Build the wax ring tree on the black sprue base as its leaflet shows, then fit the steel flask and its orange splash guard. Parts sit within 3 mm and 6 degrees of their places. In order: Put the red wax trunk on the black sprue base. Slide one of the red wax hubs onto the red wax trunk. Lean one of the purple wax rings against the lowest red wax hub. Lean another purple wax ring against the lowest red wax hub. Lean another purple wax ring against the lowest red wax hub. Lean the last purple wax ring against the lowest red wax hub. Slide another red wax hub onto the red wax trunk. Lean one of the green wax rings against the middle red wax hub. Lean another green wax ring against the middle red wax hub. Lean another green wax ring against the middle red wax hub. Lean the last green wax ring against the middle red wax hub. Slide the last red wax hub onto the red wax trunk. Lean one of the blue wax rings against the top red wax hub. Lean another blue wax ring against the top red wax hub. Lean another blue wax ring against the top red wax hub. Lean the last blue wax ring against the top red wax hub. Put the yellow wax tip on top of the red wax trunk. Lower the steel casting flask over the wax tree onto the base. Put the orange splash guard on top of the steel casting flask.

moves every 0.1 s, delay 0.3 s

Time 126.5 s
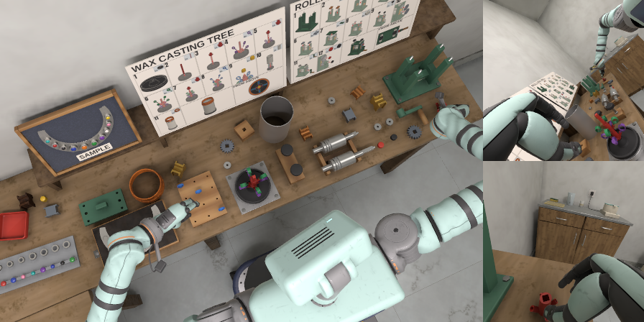C573 R667819388495584553600500510018t513518604i513560606m505537563e659737305 L466770295539586532440550438013t512479604i513442605m506464562e414774205

hold
R500502501500500499500
R501506504
R501509505
R500509505
R500507504
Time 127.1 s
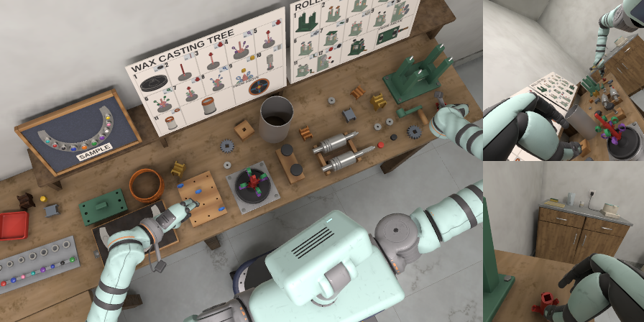C573 R666820389495585553600500510018t513518604i513560606m505537563e659738307 L466770295539586532440550438013t512479604i513442605m506464562e414774205

R500504503500500500500
hold
hold
hold
hold
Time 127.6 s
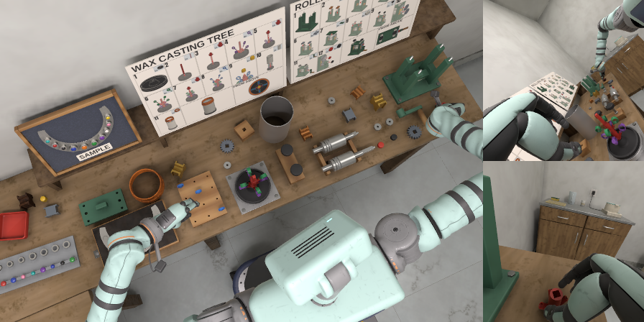C573 R667824392495585553600500510018t513518604i513560606m505537563e657741311 L466770295539586532440550438013t512479604i513442605m506464562e414774205

R499499499
R498500499
hold
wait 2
Rt500504500i500494499
hold
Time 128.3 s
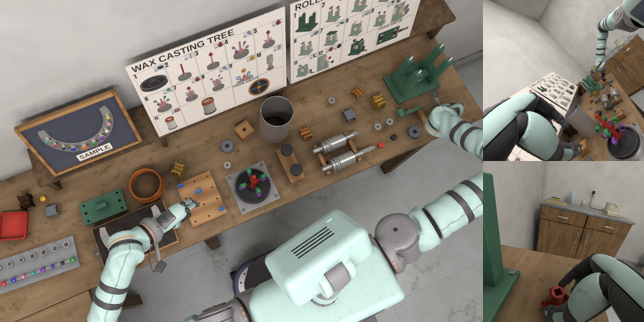C573 R666825392495585553600500510018t513518604i513560606m505537563e657741311 L466770295539586532440550438013t512479604i513442605m506464562e414774205

Rt500504500i500494500
Rt500504500i500496500
Ri500496500
Rt500503500i500495500
Rt500504500
Rt500502499i500498499
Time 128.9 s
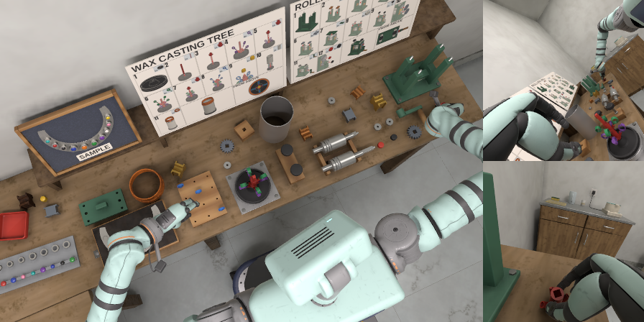C573 R666825392495585553600500510009t513523604i513553605m505537563e657741311 L466770295539586532440550438013t512479604i513442605m506464562e414774205

Rt500504499i500496498m500500497
hold
R499492499500501500500t500506499i501495499
R499481499500503500500m500500497
R497465498500509500500i501495499
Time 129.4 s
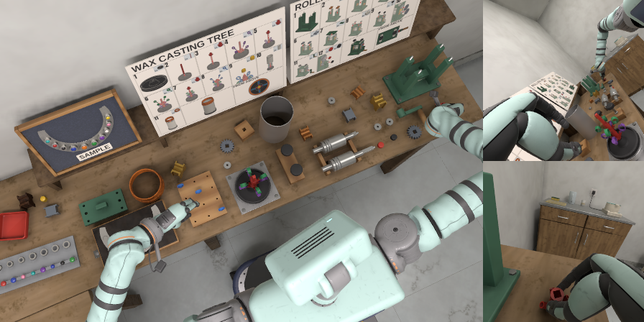C573 R666824392495585553600500509008t513524604i513551605m505537560e657741311 L466770295539586532440550438013t512479604i513442605m506464562e414774205

R494450497500516500500m500500497
R487442495500521500500
R479438492500525500500
R478449492500523500500
R484471494500515500500
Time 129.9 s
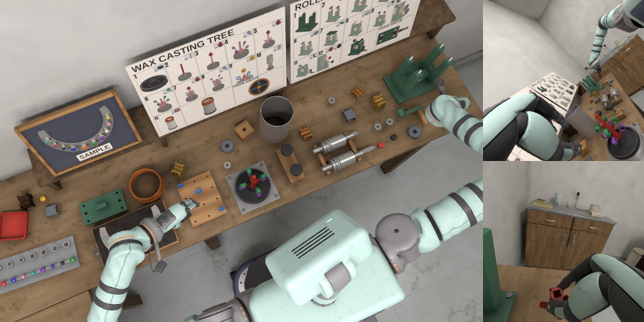C573 R663804391507585553599500488007t513525604i513551605m505537557e658737307 L466770295539586532440550438013t512479604i513442605m506464562e414774205

R490486496500508500500
R493491497500506500500
R493491497500506500500
R493491496500505500500
R492491496500505500500
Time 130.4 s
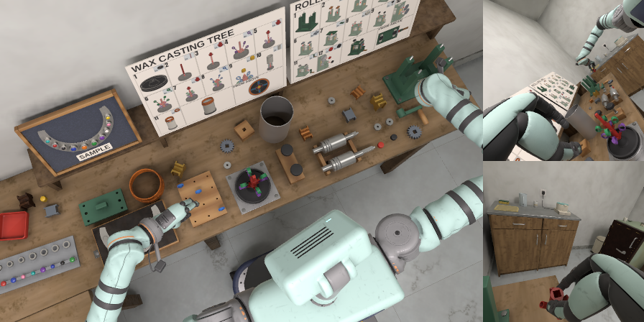C573 R656789388520585550593500463007t513525604i513551605m505537556e656736310 L466770295539586532440550438013t512479604i513442605m506464562e414774205

R492491497500505500500
R493490497500505500500
R493491496500505500500
R491493496499505500500e493496508
R491492497499505500500e491490508
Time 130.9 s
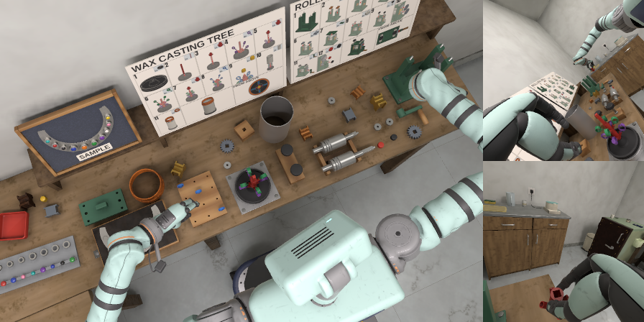C573 R652785386525585547589500454007t513525604i513551605m505537556e655736313 L465770295539586532440550438013t512479604i513442605m506464562e414774205

R485486494500509500500e487485510
R465478485500519500500e476478520
R447474479500526500500e463469527
R439477476500527500500e454463527
R438483475500526500500e451466523
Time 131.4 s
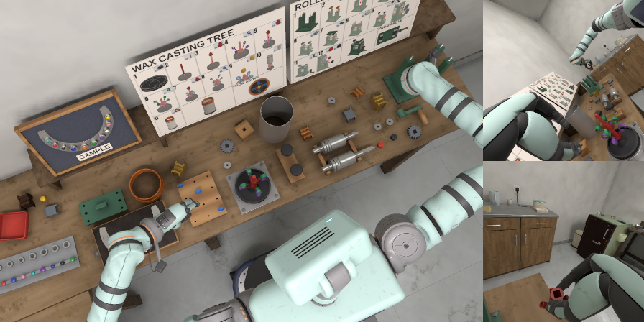C573 R639777381535585540575500434007t513525604i513551605m505537556e648730318 L466770295539586532440550438013t512479604i513442605m506464562e414774205

R437488474500525500500e452474520
R437492473499523501500e455483518
R437495473499521502500e459490516
R437498474499519501500e461496516
R437500474499518501500e464502516
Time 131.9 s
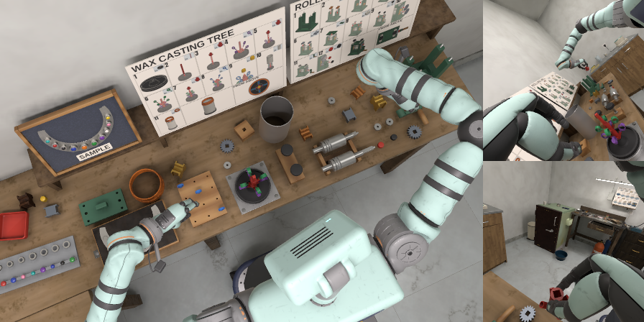C573 R609770368549584523542501409007t513525604i513551605m505537556e624714329 L465770295539586532440550438013t512479604i513442605m506464562e414774205

R437500473499517502500e467506515
R438502473499516502500e469511515
R438503473499514502500e469515515
R438504473499513502500e469519515
R438505472500513502500
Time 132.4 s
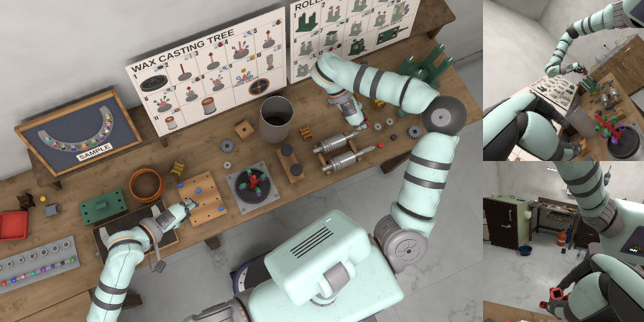C573 R575770354554584506510501401007t513525604i513551605m505537556e605714337 L465770295539586532440550438013t512479604i513442605m506464562e414774205

R438506472500512502500
R439507473499511502500
R439508473499511502500
R440511473499510502500
R442513474499510502500
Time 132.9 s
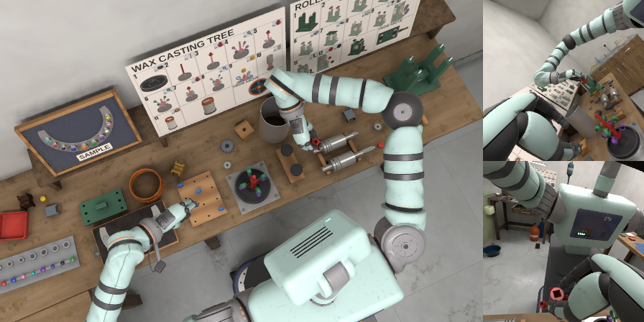C573 R541773339554584495488502401007t513525604i513551605m505537556e585725343 L465770295539586532440550438013t512479604i513442605m506464562e414774205

R447515477499509502500
R456516480499508502500
R469517485500507502500
R483518492500505502500
R494516496499504502500
